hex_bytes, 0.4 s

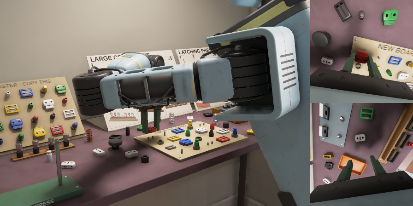R 381 312 1325, 0 100 -1, 93 0 -36, 53. L -15 349 1050, 0 100 0, 80 0 60, 37. Base. Camera 397, 0 24 97, 100 0 0

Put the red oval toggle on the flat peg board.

C6299C81E80981BAE38558097FD80E800800800BF6800800800
